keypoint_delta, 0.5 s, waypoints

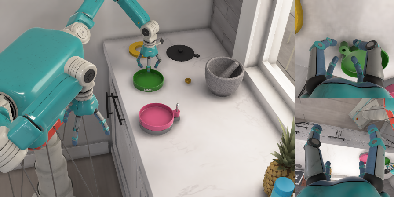R -171 923 929, 0 100 0, 35 0 94, 126, tips 0 -73 123, 72 0 123, 0 72 123, -72 0 123. L 32 1250 1687, 0 100 1, 100 0 0, 55, tips 0 35 123, 34 0 123, 0 -34 123, -34 0 123. Base. Camera 1284, 1 66 75, 100 -2 0

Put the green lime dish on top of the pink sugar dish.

R500499500500500500500501500 L499511501496500497505501499t500500500i500500501m500500501r500500500 B500500500
